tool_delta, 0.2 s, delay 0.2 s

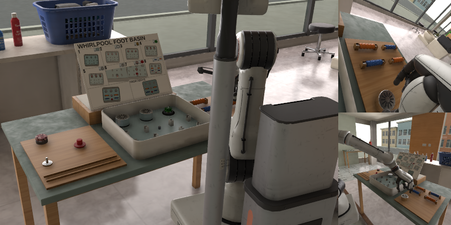R 257 676 1517, 1 100 2, 33 -2 94, 45, tips 21 21 176, 21 112 178, 9 62 105, -14 57 94, -30 55 85. Base. Camera 754, 1 42 91, 100 -2 0

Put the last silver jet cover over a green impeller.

R493501522499500496501t500500500i500500500m500500500r500500500l500500500 B500500500
